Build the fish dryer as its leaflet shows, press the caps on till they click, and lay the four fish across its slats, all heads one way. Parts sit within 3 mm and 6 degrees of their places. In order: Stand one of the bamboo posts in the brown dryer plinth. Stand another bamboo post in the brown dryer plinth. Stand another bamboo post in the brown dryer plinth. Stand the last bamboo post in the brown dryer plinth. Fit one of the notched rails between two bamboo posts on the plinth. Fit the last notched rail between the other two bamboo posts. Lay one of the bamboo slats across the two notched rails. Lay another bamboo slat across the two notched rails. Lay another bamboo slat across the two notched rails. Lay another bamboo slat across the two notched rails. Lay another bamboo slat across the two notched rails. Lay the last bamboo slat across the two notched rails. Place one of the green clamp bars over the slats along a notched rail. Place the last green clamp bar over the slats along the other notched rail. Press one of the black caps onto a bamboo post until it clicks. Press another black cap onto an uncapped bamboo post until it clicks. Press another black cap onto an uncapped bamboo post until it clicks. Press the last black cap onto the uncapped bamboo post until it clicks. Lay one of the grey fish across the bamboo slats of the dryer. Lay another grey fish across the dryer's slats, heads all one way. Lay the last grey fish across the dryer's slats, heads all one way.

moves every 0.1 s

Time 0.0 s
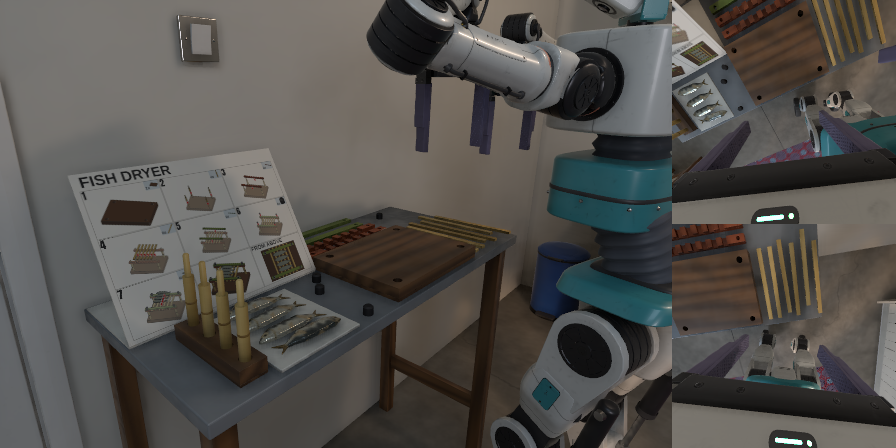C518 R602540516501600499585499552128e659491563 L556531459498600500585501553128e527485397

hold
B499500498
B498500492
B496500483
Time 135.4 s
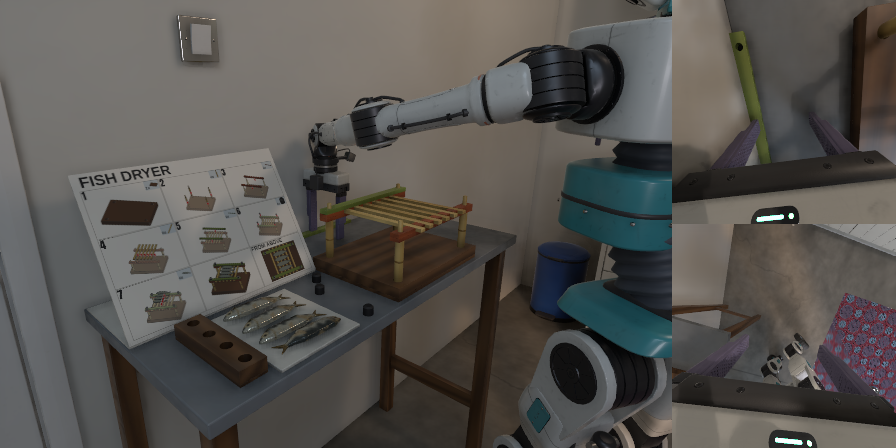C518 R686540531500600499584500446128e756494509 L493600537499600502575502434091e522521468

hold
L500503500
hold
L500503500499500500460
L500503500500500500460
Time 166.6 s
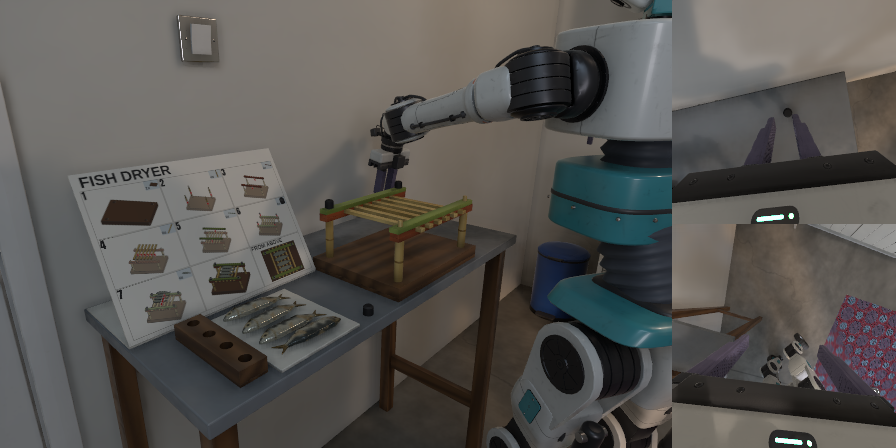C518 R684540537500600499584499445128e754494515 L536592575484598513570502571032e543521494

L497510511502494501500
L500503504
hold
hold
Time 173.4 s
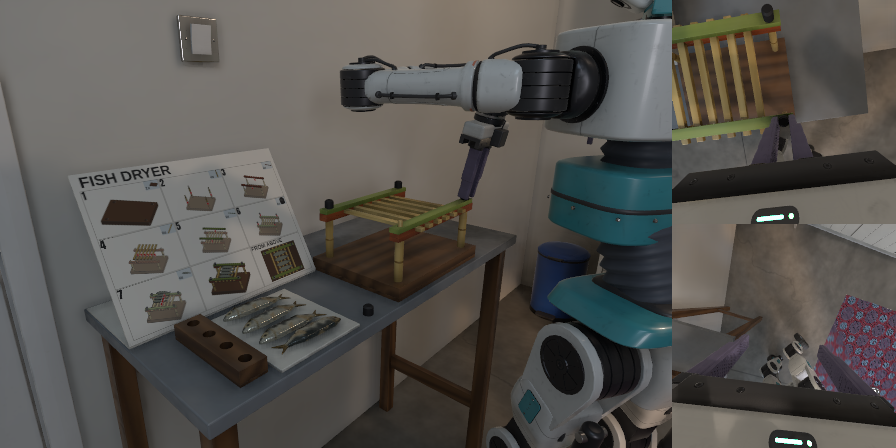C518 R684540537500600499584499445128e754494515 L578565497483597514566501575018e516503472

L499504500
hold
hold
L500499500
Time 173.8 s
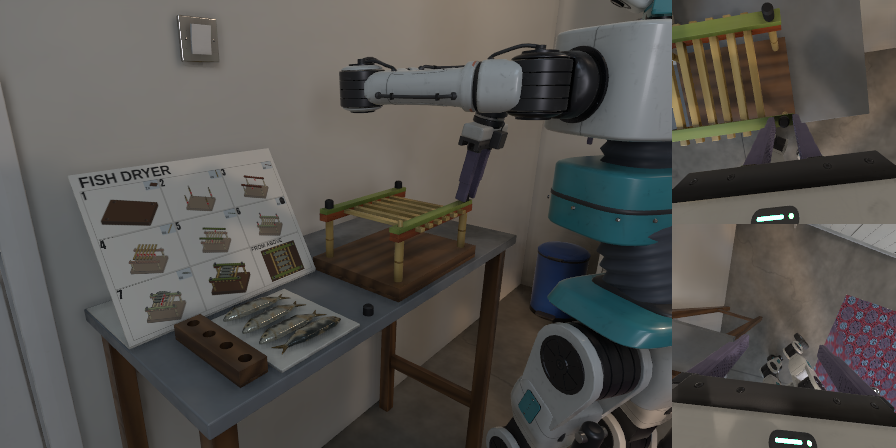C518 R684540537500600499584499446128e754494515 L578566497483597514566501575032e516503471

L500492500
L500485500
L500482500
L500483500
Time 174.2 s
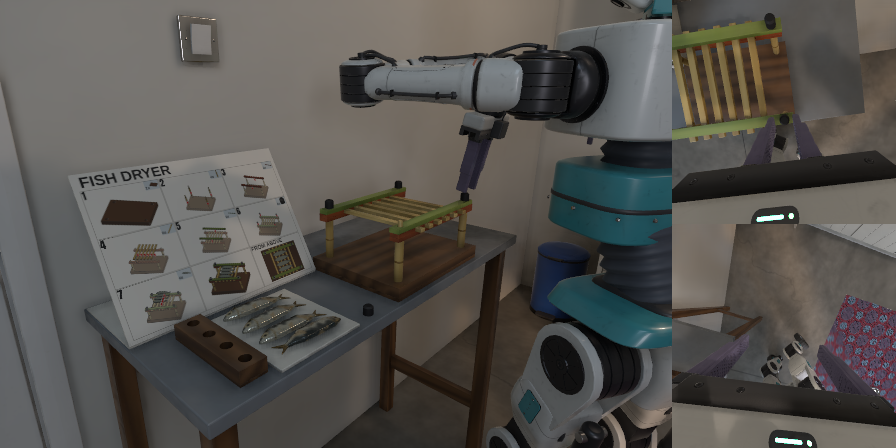C518 R684540537500600499584499445128e754494515 L578559497483597514566501575032e516501471

L500490500
hold
hold
B500500501
B499500507
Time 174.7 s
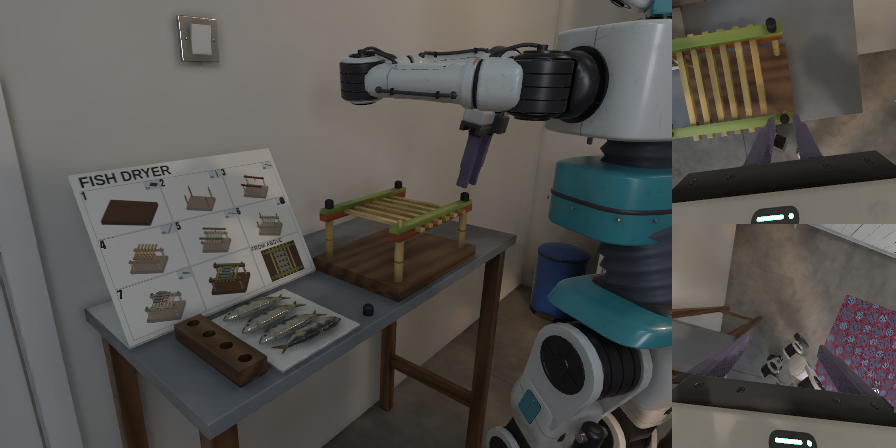C518 R684540537500600499584499446128e754494515 L578558497483597514566501575032e516499471

B499500518
B498500531
R499500500 B497500544
R499500500 L500500499 B496500555
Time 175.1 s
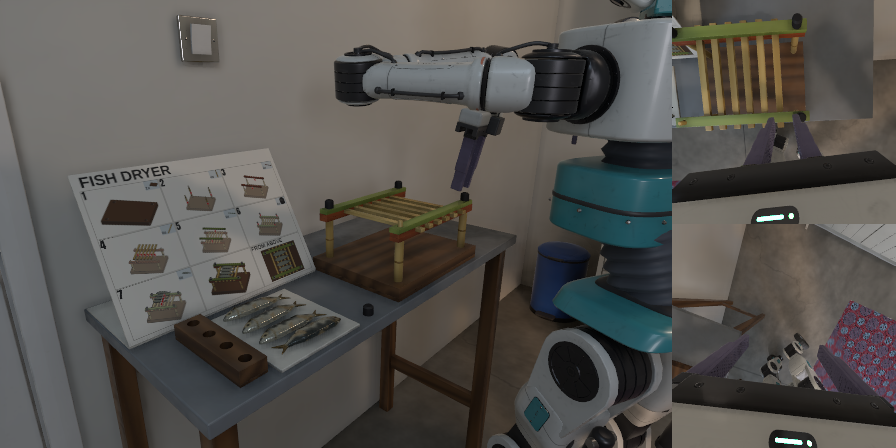C518 R673540540500600498589499455128e747494524 L572558489481597512557501582032e514499459

R499500500 B496500563
R499500500 B495500569
L499500500 B495499573
B495499574
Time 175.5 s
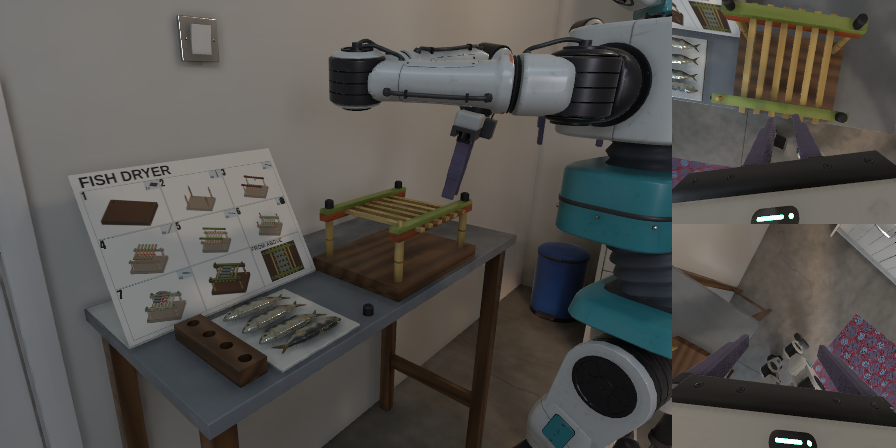C518 R650540542500600498597499475128e726494542 L562558470479597508538501592032e512499430

B495500573
B495500570
B496500564
B496500556
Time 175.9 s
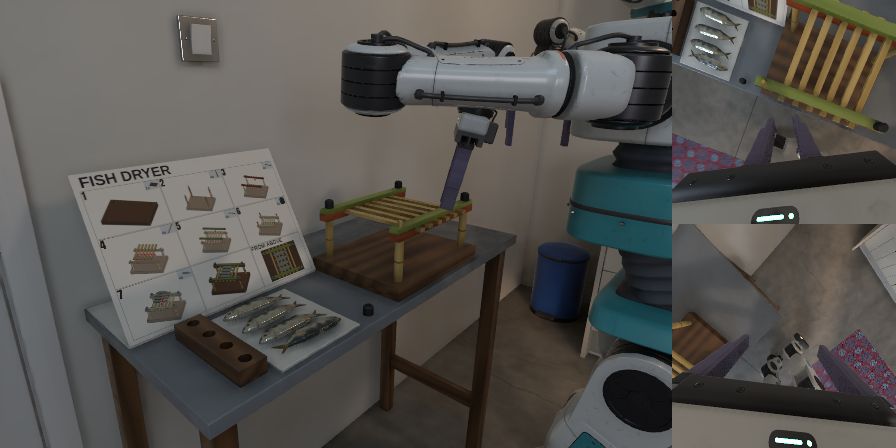C518 R629540539501600499600499496128e702494555 L557558450478597504519501598032e517499400

B497500547
B497500536
B498500523
R501500501 L501500501
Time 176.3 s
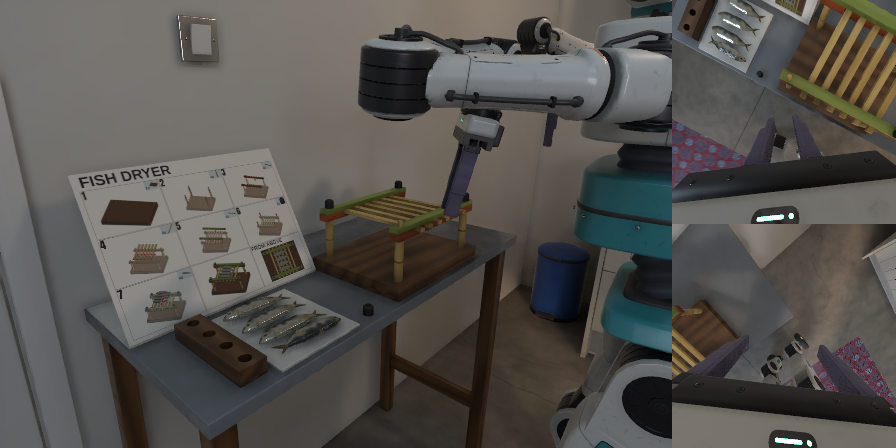C518 R619540536501600499600499506128e688494560 L557558441478597501509501600032e522499384

R502500501
L500500501
hold
hold
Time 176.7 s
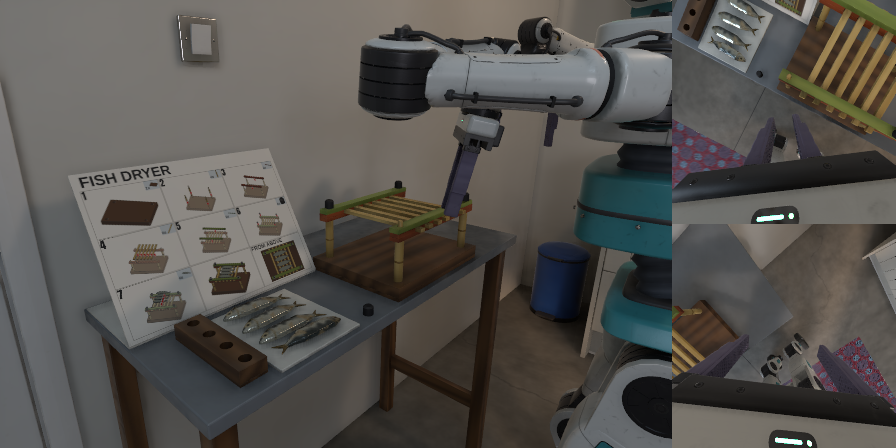C518 R620540536501600499600499505128e689494560 L557558442478597501509501600032e522499385

hold
hold
L491505497500497499500
L480511493500493497500
L471519489500490495500
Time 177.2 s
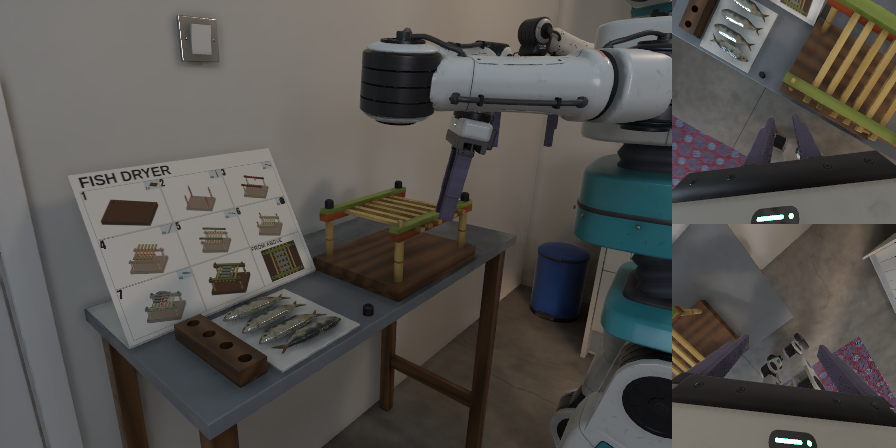C518 R620540537501600499600499505128e689494560 L553560440480598500504501600032e522501380

L465526486501488494500
L462529485501487493500
L462529486501486493500
L463531488501488494500
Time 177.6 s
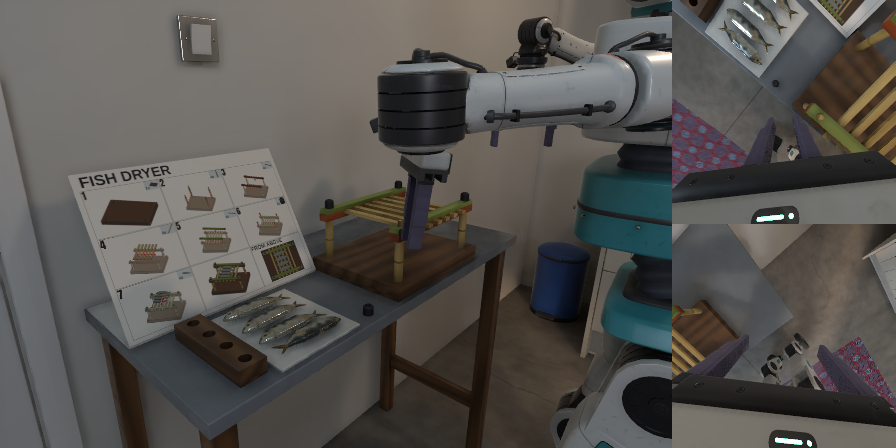C518 R620540536501600499600500505128e689494560 L537572434491600498485500599032e526507363

L464534489500490495500
L468538491500490496500
L474539494501490496500
L483534496501494498500e501506500
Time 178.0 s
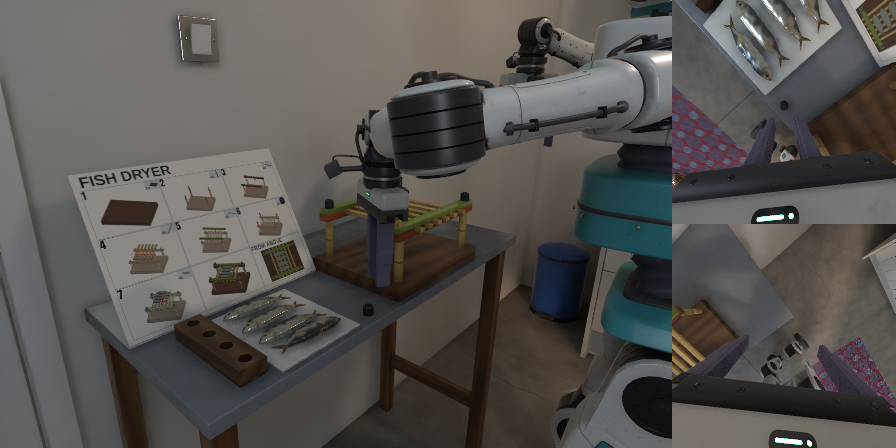C518 R620540536501600499600499505128e689494560 L524588430499600498470502595032e529512358

L491527498
L497515500
hold
L500500501
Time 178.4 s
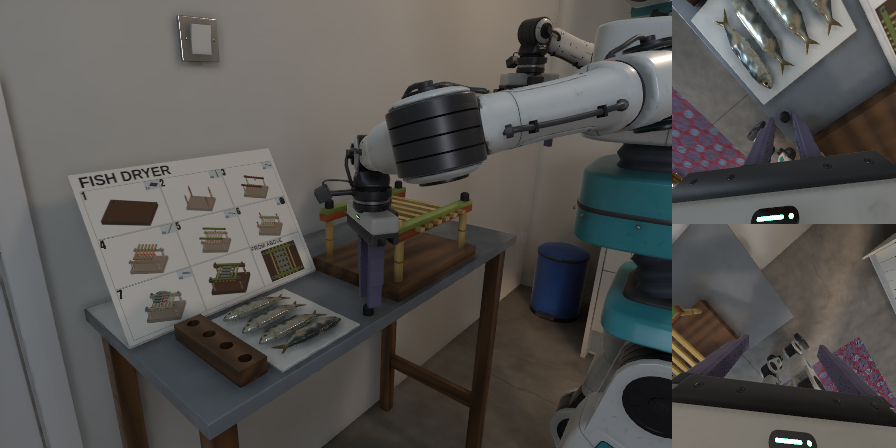C518 R620540536501600499600499505128e689494560 L521596430500600498468502595032e529513359

hold
L500500501
L499506500
L499512500
L498514500
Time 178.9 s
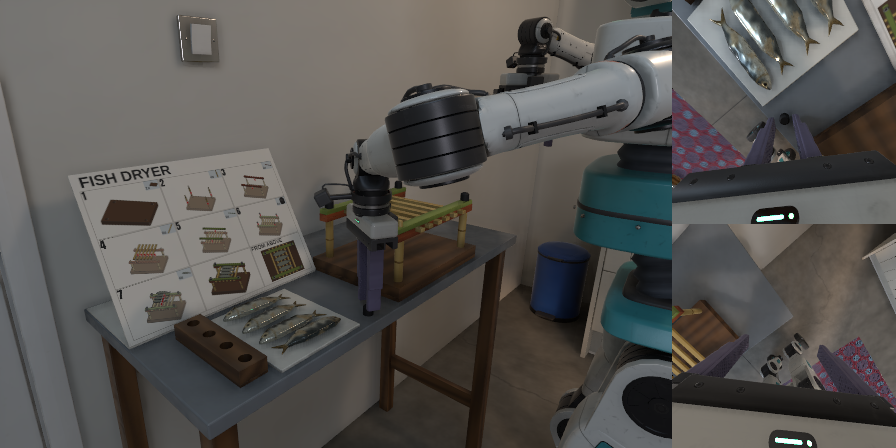C518 R620540536501600499600499505128e689494560 L521598430499600498468502595032e529514359

L498512501
L499507500
hold
hold
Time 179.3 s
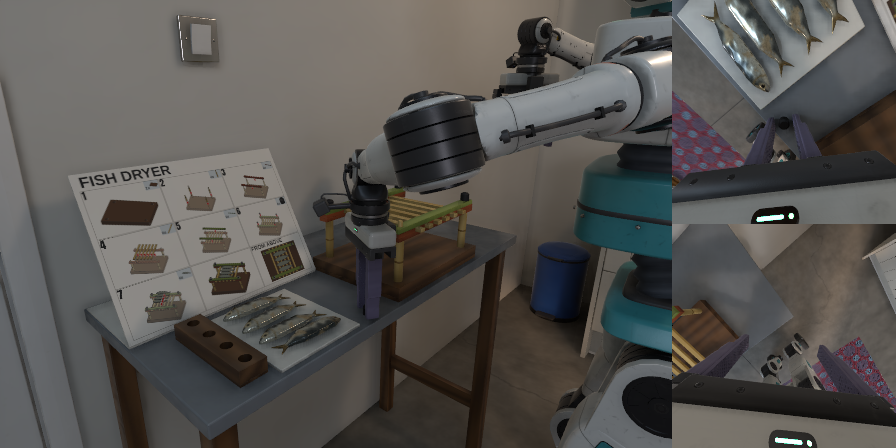C518 R620540536501600499600499505128e689494560 L520602430499600498468502595032e529515360

L500500500500500500467
hold
hold
hold
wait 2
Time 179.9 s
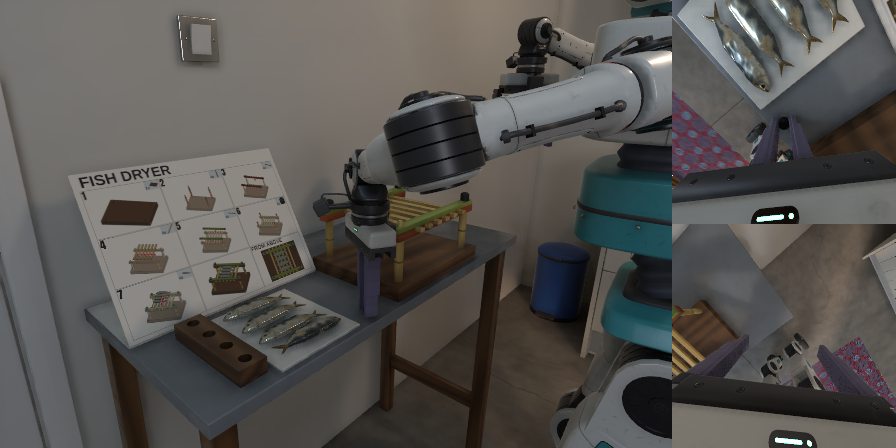C518 R620540536501600499600499505128e689494560 L520602430499600498468502595018e529515360

hold
hold
L501488502
L503474504
L506463508
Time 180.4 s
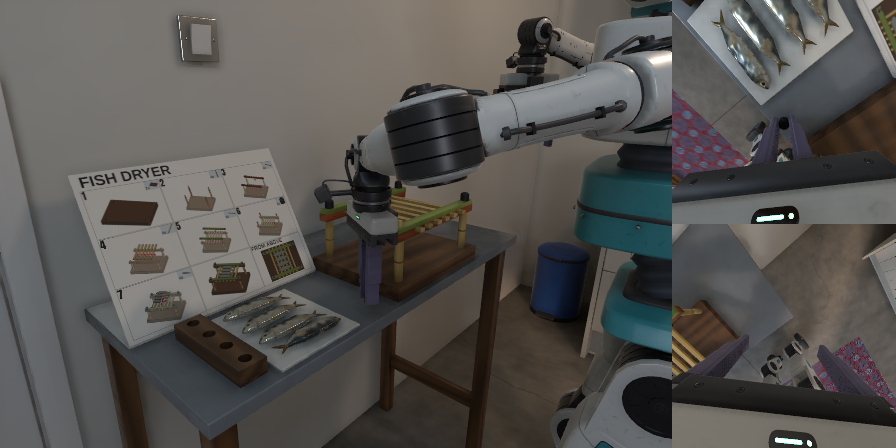C518 R620540536501600499600499505128e689494560 L521594431499600498468501595018e528514360

L510458513
L512454517
L512452517
L512453517e493482518
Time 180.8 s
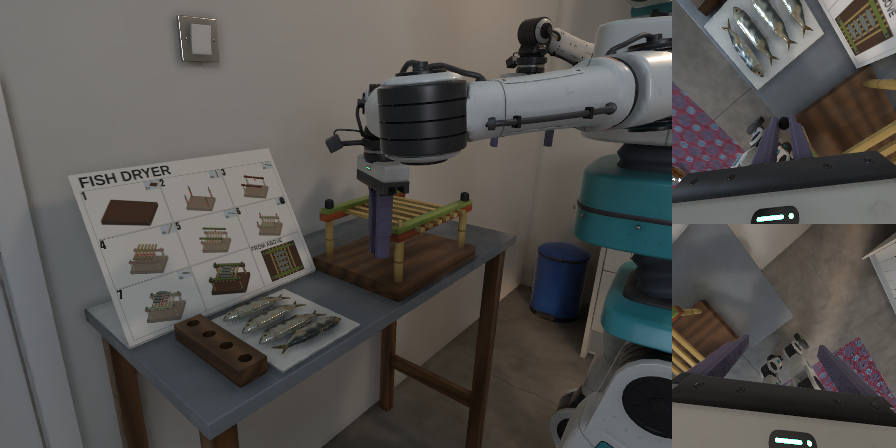C518 R620540536501600499600499505128e689494560 L526573438499600498468501595018e526509364

L513456517
L513456518
L512458519
L511474518
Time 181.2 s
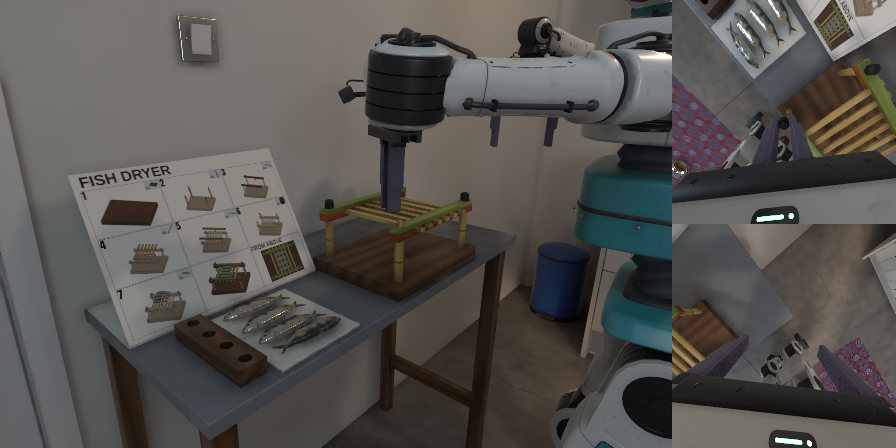C518 R620540536501600499600499505128e689495560 L532555446499600498468501595018e523501373

L510494516
L505509509
L502516503
L501513500
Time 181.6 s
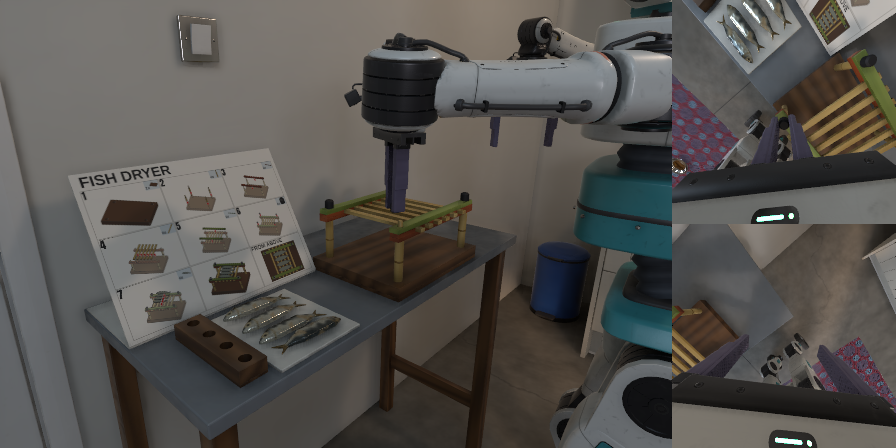C518 R620540536501600499600499505128e689495560 L534559450499600498468502595018e523502378

L500506500
L499503500
L499503500
hold
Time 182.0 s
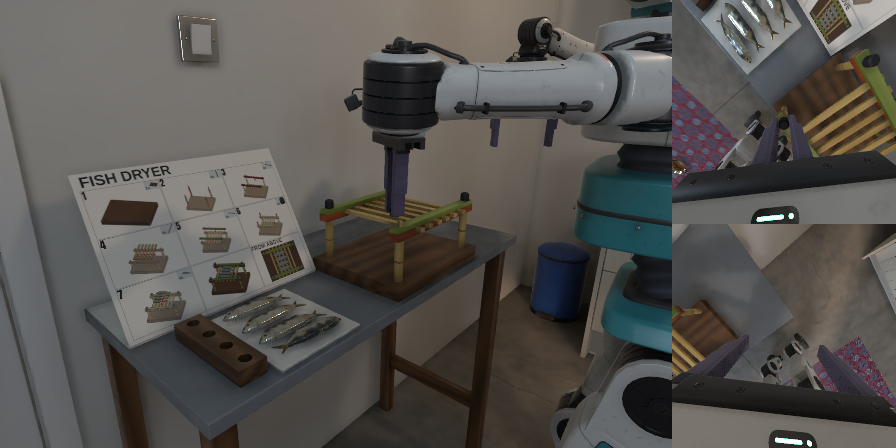C518 R620540536501600499600499505128e689495560 L534560450499600498468502595018e523503378

hold
hold
L505503501
L509507502
L508509501
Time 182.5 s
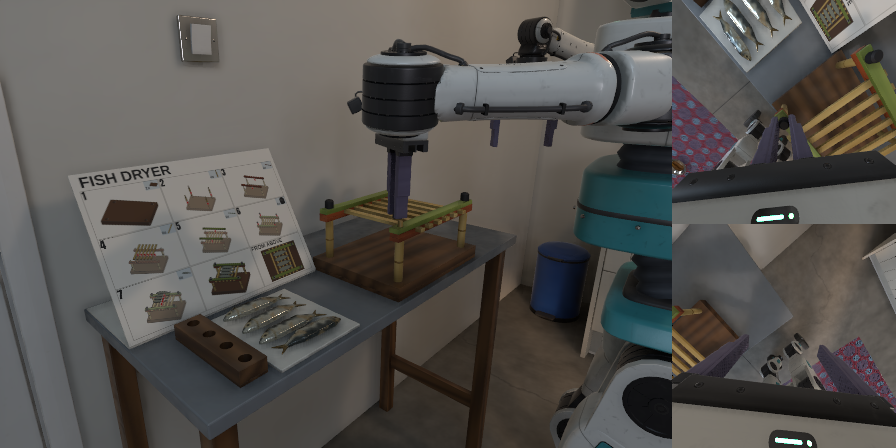C518 R620540536501600499600499505128e689495560 L536562450499600498468502595018e522504378

L503510500
hold
L500502500
hold
hold
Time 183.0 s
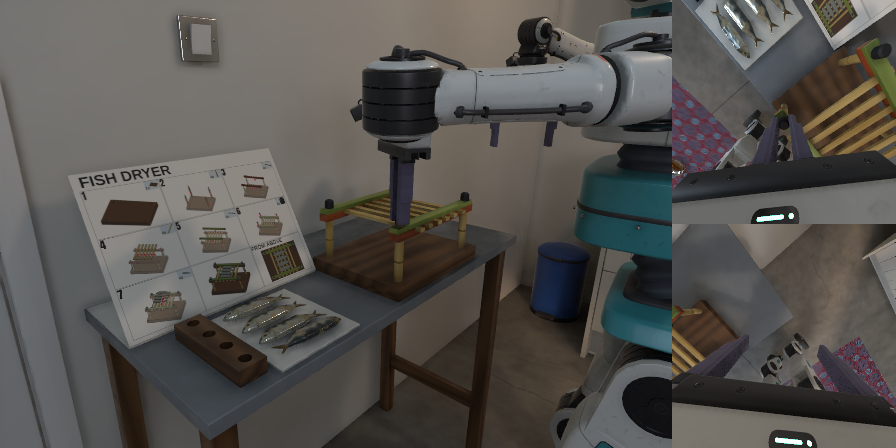C518 R620540536501600499600499505128e689495560 L536564450499600498468502595018e523505378

L500502500
L500505500
L500506500
L499505500
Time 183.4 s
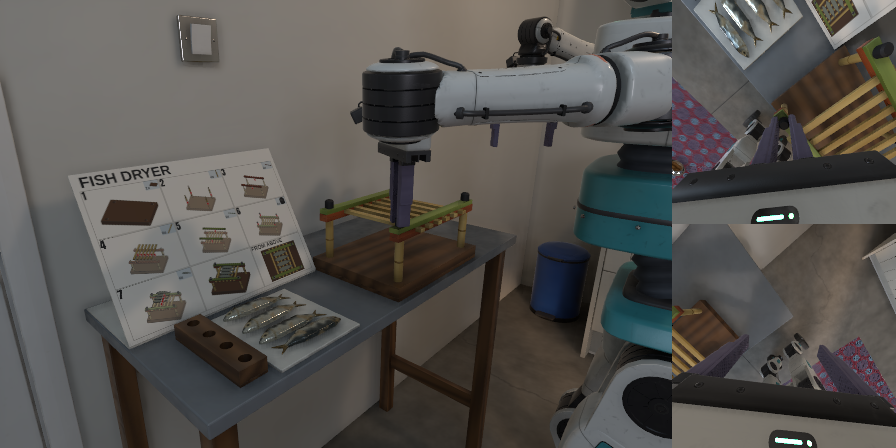C518 R620540536501600499600499505128e689495560 L536565450499600498468501595018e523506378

L499504500
hold
L500500500
L499496499
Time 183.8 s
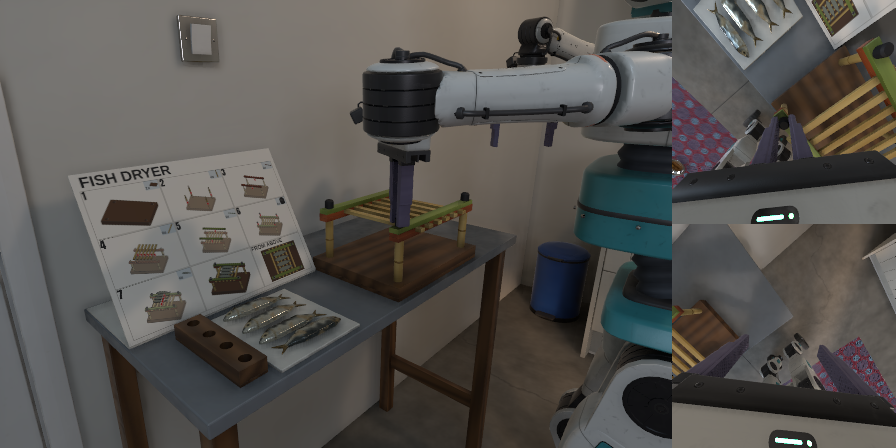C518 R620540536501600499600499505128e689495560 L536565450500600498468502595018e523506378

L499495500
L500496500
hold
hold
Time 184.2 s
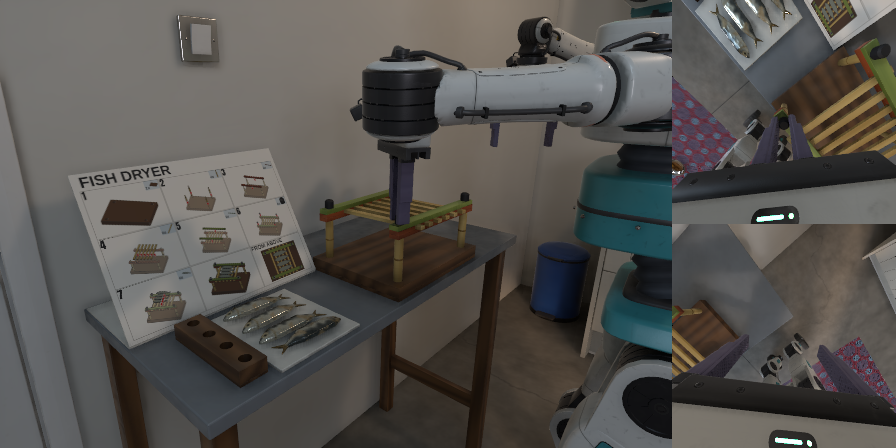C518 R620540536501600499600499505128e689495560 L536564450499600498468502595018e523505378

L500502500
L500505501500500501515
L500504501500500500513
L500501500500500500500
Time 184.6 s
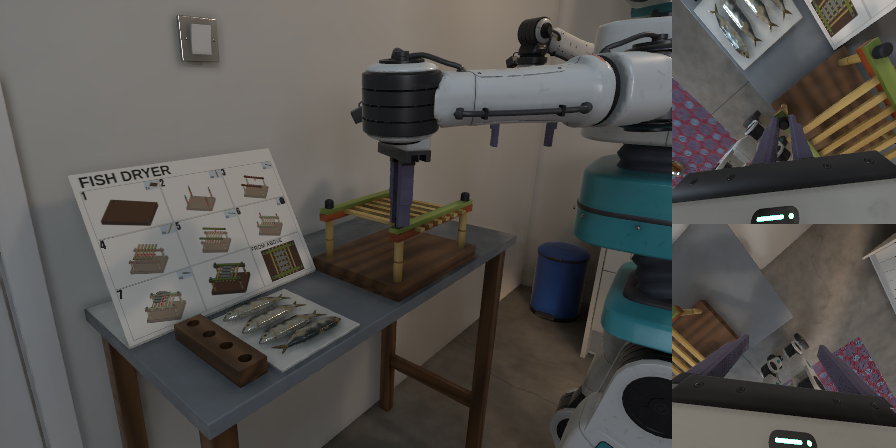C518 R620540536501600499600499505128e689495560 L536565451499600498468502595018e523506379

hold
hold
hold
L498487500
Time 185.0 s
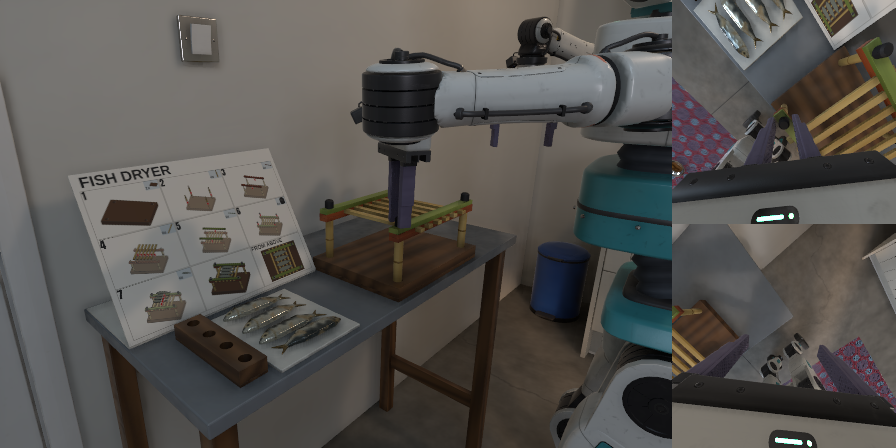C518 R620540536501600499600499505128e689495560 L536565450499600498468502595031e523506379

L495476498500499500495
L487483488499496501500e500489489
L477498477498493502500
L470512471498492503500
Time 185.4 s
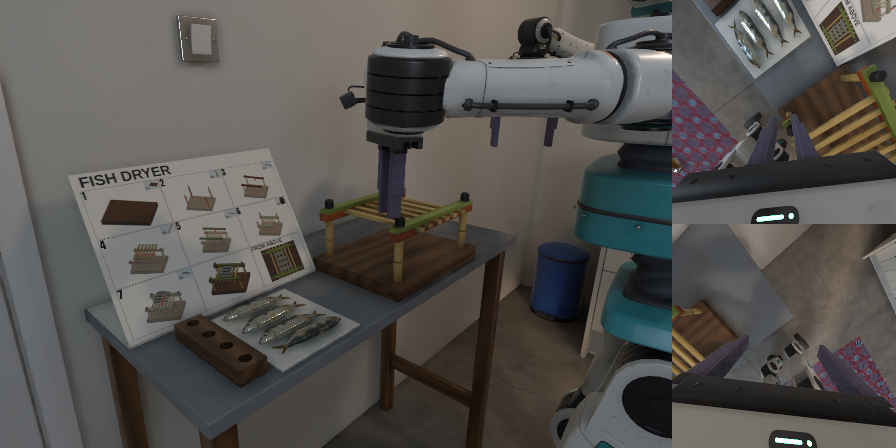C518 R620540536501600499600499505128e689494560 L529560444497600497461502592026e523502374

L467521469498491503500
L467524468498491503500
L467523466499491503500
L467523465498491504500
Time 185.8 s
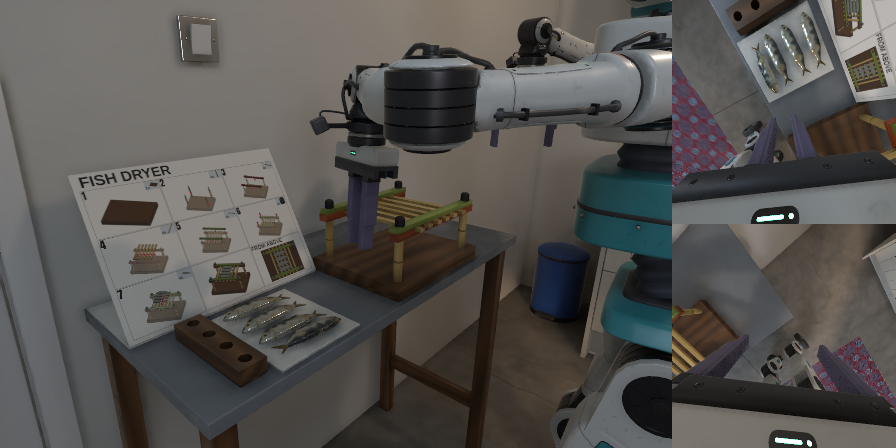C518 R620540536501600499600499505128e689494560 L515570429494600494449502586026e527506361

L467523466498491504500
L468524467498491503500
L469524466498491503500
L469526465498491504500e508499484
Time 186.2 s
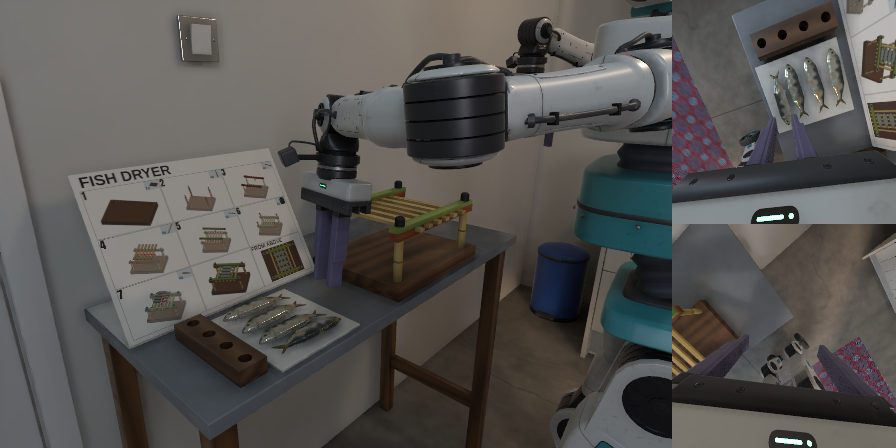C518 R620540536501600499600499505128e689494560 L501581415490599489437502578026e531508353

L469527466499491504500e506499489
L470524471499492503500e505504492
L474521475499493503500e502505497
L483515486499496502500
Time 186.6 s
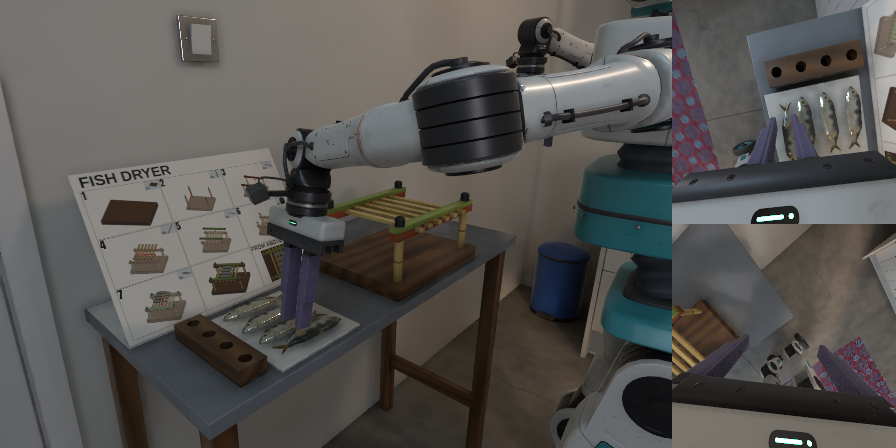C518 R620540536501600499600499505128e689494560 L489592402488598486429501570026e533509349

L493509495
L499506500
L499504501
hold
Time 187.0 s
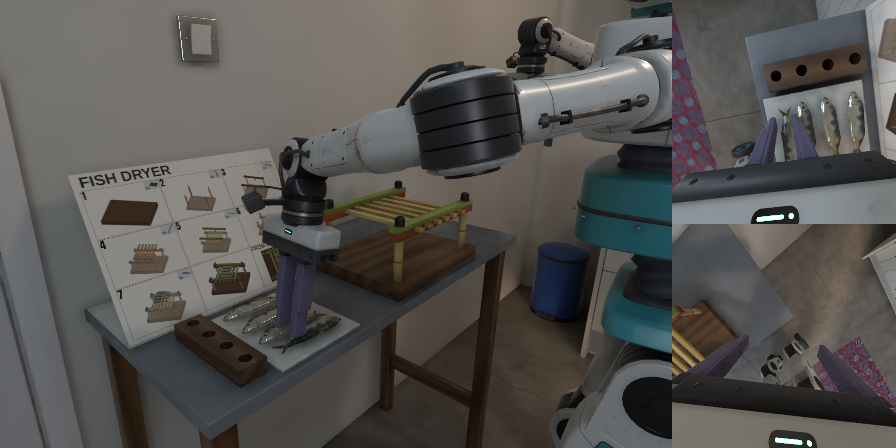C518 R620540536501600499600499505128e689495560 L488594402488598486429501570026e533509350

L500501500
hold
hold
L500507500
L500514499
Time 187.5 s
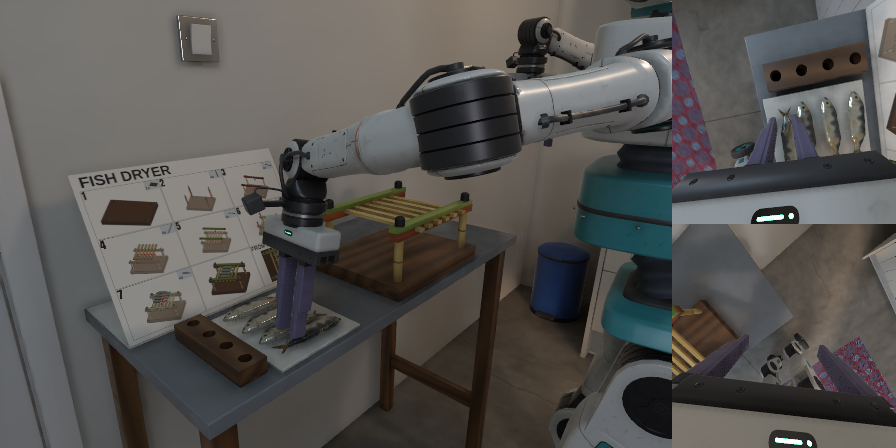C518 R620540536501600499600499505128e689495560 L488595402487598486429501570026e533510350

L500516499
L500514500
L501508500
L500503500
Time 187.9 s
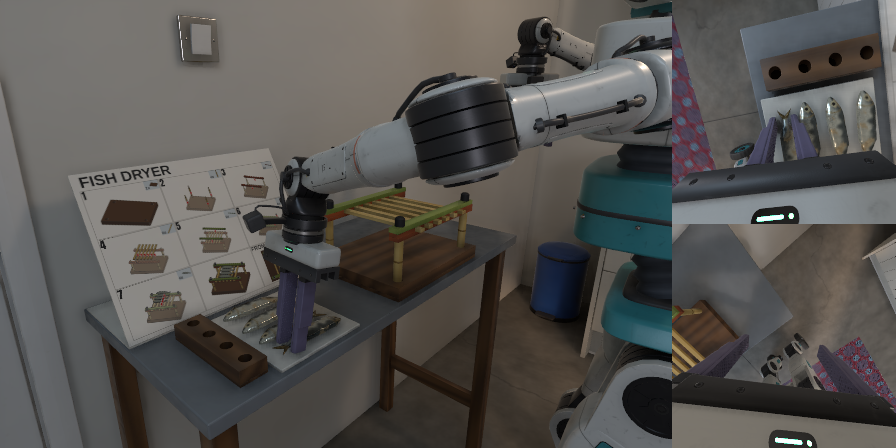C518 R620540536501600499600499505128e689495560 L489601402488598486429501570026e532511351

hold
L500501500500500500495
hold
hold
L500501500500500500495
